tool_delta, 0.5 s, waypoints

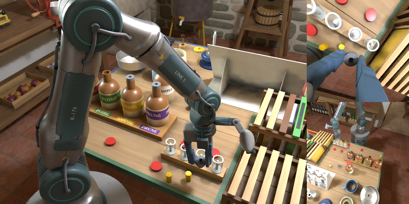R 140 710 597, 11 99 -3, 96 -11 -27, 35. Base. Camera 829, -3 61 79, 100 4 0

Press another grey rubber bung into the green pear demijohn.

R614362420501508435489 B500500500
